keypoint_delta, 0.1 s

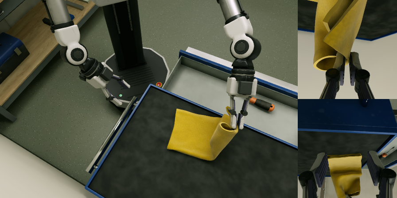R -134 711 413, 56 80 -21, 35 0 94, 60. L 227 645 265, -9 59 -80, 99 0 -11, 7. Camera 1766, -5 88 48, 100 5 0

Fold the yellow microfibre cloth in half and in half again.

R500500500 L508506499514492495505495494
